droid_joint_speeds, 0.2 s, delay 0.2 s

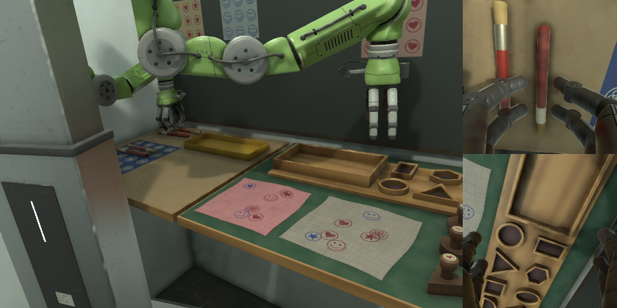R joints 70 0 67 44 123 144 49, 240 -639 147, 0 0 -100, 100 6 0, 126, tips 18 -74 147, 18 74 147, -18 74 147, -18 -74 147. L joints -12 16 21 69 131 133 128, 550 98 40, -1 0 -100, -97 25 1, 28, tips 19 22 147, 18 -22 147, -18 -22 147, -18 21 146. Torso joints 717. Base. Camera -592 -600 398, 87 35 -35, 34 -94 -10

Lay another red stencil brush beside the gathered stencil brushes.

[0.00, 0.00, 0.00, 0.00, 0.00, 0.00, 0.00, 0.00, 0.000, 0.000, 0.000, 0.000, 0.000, 0.000, 0.000, 0.000, 0.000, 0.000, 0.000, 0.000, 0.00, 0.03, -0.09, -0.04, 0.10, -0.17, 0.10, 0.78, 0.000, 0.000, 0.000, 0.000, 0.000, 0.000, 0.000, 0.000, 0.000, 0.000, 0.000, 0.000, 0.000, 0.000, 0.000, 0.00]
